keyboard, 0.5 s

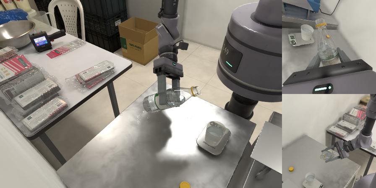R 71 457 419, -3 54 -84, -70 -61 -37, 60. Camera 575, -4 70 71, 100 6 0

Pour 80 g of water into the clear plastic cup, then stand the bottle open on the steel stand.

> a16 r12 w32 k11 e4 l17 x8
